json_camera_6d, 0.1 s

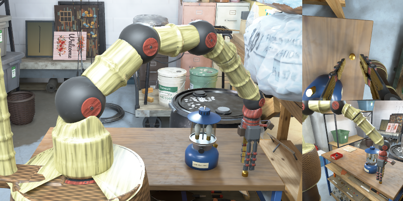R 396 256 1449, -1 94 35, 11 35 -93, 48. Camera 810, 1 -94 -35
{"arm": {"position": [0.396, 0.256, 1.449], "rotation": [0.993, -0.030, 0.111, 0.115, 0.349, -0.930], "gripper": 0.048}}

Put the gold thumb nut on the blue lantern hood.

{"arm": {"position": [0.397, 0.260, 1.450], "rotation": [0.993, -0.030, 0.111, 0.114, 0.349, -0.930], "gripper": 0.048}}
